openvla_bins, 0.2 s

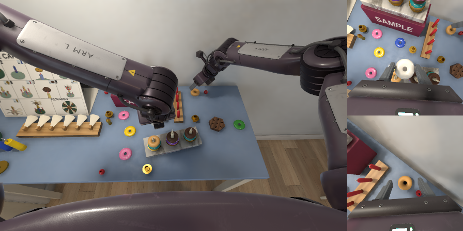R 122 -166 788, -30 25 92, 71 -58 39, 68. L -63 11 566, -10 16 98, 97 -20 13, 56. Base. Head -2 56. Camera 635, 0 -55 -83

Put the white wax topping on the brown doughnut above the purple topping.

128 128 128 128 128 128 158 143 135 125 128 126 127 123 128 128 128 128 128
